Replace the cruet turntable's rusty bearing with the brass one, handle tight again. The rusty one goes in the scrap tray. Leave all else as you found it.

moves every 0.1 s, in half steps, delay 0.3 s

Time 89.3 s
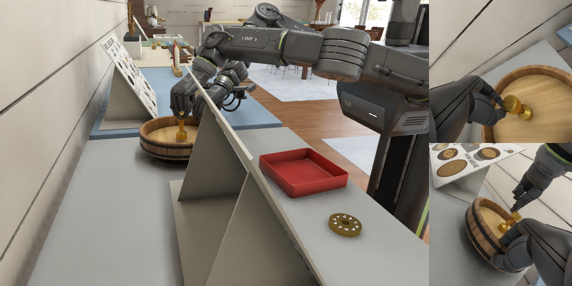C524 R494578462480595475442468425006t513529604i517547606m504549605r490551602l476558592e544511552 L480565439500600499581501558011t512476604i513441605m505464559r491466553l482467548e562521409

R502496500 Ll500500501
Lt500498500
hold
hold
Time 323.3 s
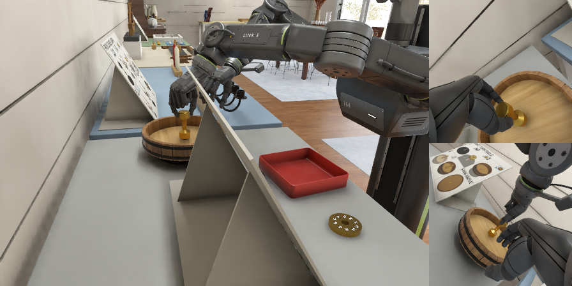C524 R500565467479594474442467426044t513511605i518567606m504567605r489568602l477570592e552505561 L479564441499600500588501547014t512480604i512443605m505462552r492465547l482465543e564518408

L504498500
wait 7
Lt502487497i502513497
Lt501496499i501504499
Lt500501500i500499500
Lt500502500i500499500
Lt500502500i500499500
Lt500503500i500499500
L502500498t500506500i500494500m500501502r500500501l500500501
Lt500507500i500492500m500501505r500502503l500501501
Lm500502506r500501505l500502504
Lm500501506r500501503l500501502
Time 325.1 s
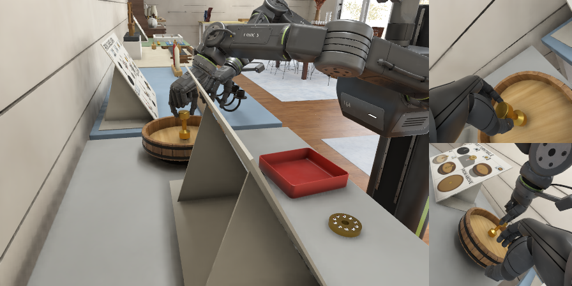C524 R500565468479594474442467426044t513511605i518567606m504567605r489568602l477570592e552505561 L479563441499600500588501547020t512483604i512440606m505462553r492465547l482465543e563518408

Lm500500505r500500502l501502503
Lr500500502l501501502
hold
L504498498r500500502l500500501
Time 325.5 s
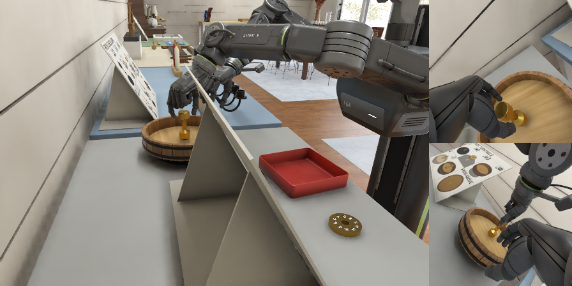C524 R500565468479594474442467426044t513511605i518567606m504567605r489568602l477570592e552505560 L479564441499600500588501547028t512489604i512432606m505464560r492466552l482467546e563519408

L504498498500502500500l500500501e502496500
L504498498500516500500r500500502l500500501
L504500498502532500500l500500501
L504500498502550500500
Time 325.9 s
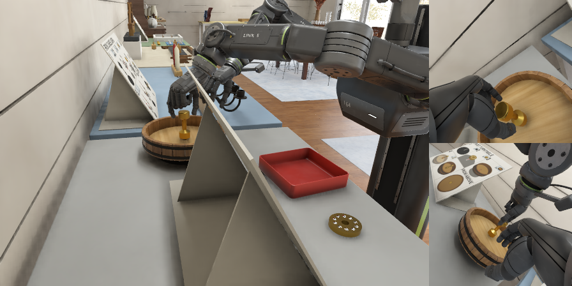C524 R500565468479594474442467426044t513511605i518567606m504567605r489568602l477570592e552505560 L479564441499600500589501546029t512489604i512432606m505464562r492466554l482468549e564518408

L502500498502564500500l500499501
L502500498500576500500e510518452
L502498498500584502500
L504498500500588502500
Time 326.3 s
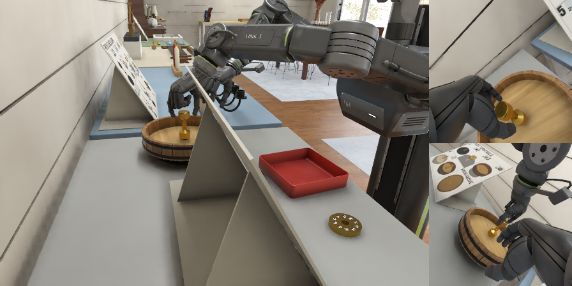C524 R500565468479594474442467426044t513511605i518567606m504567605r489568602l477570592e552505561 L480564441500600500597500524029t512489604i512432606m505464562r492466555l482468550e565519402

L504498500502588502500
L504498498502586502500
L502500498502578500500
L502500500502568500500
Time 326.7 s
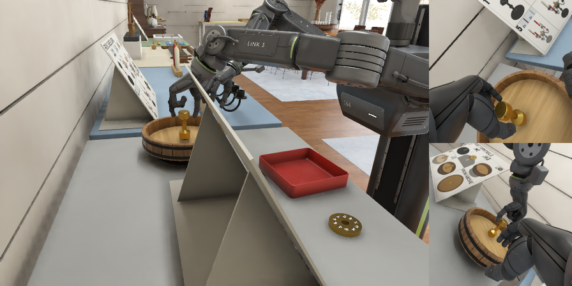C524 R500565467479594474442467426044t513511605i518567606m504567605r489568602l477570592e552505561 L480564441500600500597500477029t512489604i512432606m505464562r492466556l482467550e566524395

L502500500500554502500
L502500500500534502500
hold
hold
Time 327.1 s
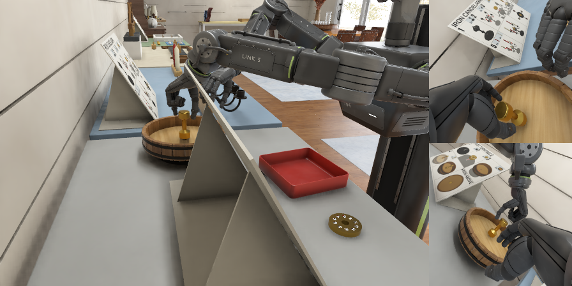C524 R500565467479594474442467426044t513511605i518567606m504567605r489568602l477570592e552505561 L480564441500600500579500438029t512489604i512432606m505464562r492466556l482467550e564530396

L504498500
hold
Lt500499500
Lt500495500i500505500
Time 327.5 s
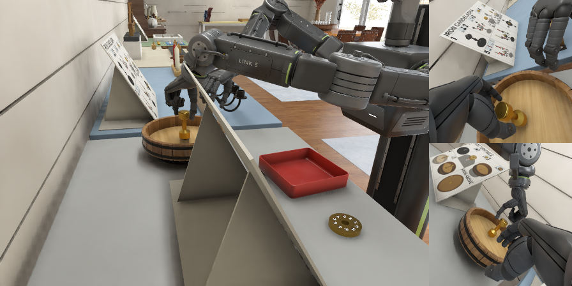C524 R500565467479594474442467426044t513511605i518567606m504567605r489568602l477570592e552505561 L480564441500600500576501435029t512489604i512432606m505464562r492466556l482467550e564531396

hold
Lt500495500i500506500
Lt500496500i500507500
Lt500496500i500507500
Lt500496500i500507500
Lt500496500i501507500
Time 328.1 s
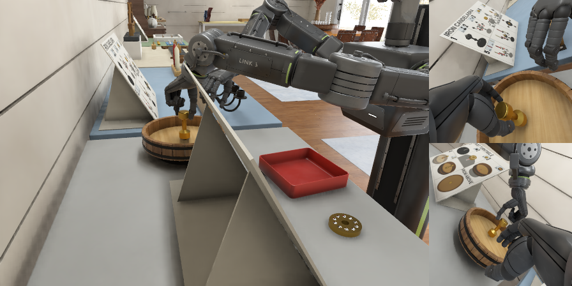C524 R500565467479594474442467426044t513511605i518567606m504567605r489568602l477570592e552505561 L480564441500600500576501435020t512484604i512439606m505464562r492466556l482467550e564531396

Li501507498
Lt501489498i502513496m500500498r500500498l500500498
Lt502482495i503518493m500500497
L504498498500492500500t502482495i503518494r500500497
L504498498500478500500t501481495i503520494m500500497l501500498
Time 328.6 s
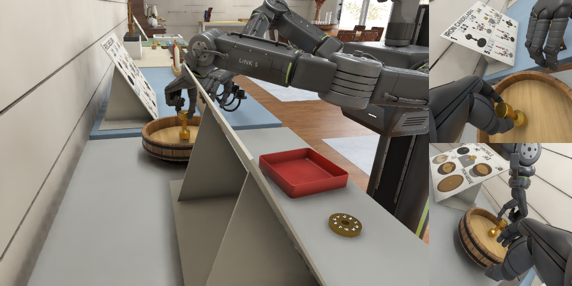C524 R500565468479594474442467426044t513511605i518567606m504567605r489568602l477570592e552505561 L480564441500600500576501435015t512482605i513444606m506464562r492466555l482467550e564531396

L502498500500460500500r500500498e508476494
L502496500500442500500i503520493m500500497r500500498l500500498
L502496498500428500500t503481495r500500498l500500498
L504496498500418500500
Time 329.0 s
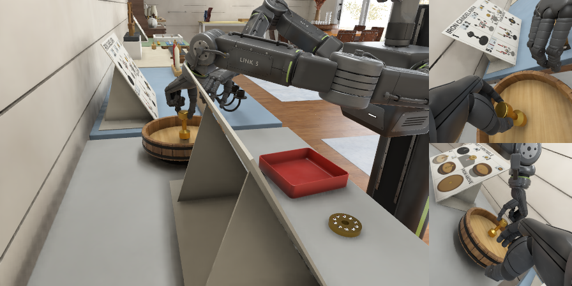C524 R500565468479594474442467426044t513511605i518567606m504567605r489568602l477570592e552505561 L480564442500600500582500443014t512481605i513444606m506463558r492466552l483467547e565530395

L504496498500414502500m500500498r500500498l500500498
L504496500500410502500
L504496500500412502500e492466550
L504496500500416502500t504482495m500499498r499499498l500499499
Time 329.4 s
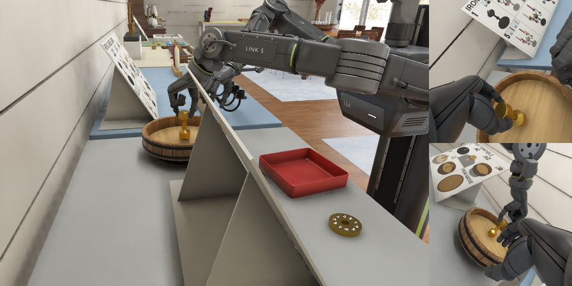C524 R500565468479594474442467426044t513511605i518567606m504567605r489568602l477570592e552505561 L479564441500600500598500482014t511480604i514444606m506463555r492466550l482467545e566523396

L504496500500426500500
L504496500500438500500
L506494500500456500500
L506492500
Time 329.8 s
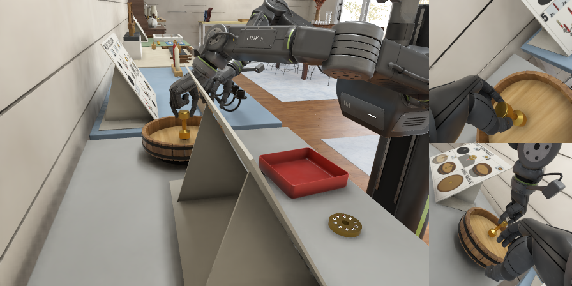C524 R500565467479594474442467426044t513511605i518567606m504567605r489568602l477570592e552505561 L479564441499600501596501529014t512480604i514444606m506463553r492466548l482466543e565518404

L506490500
hold
hold
hold
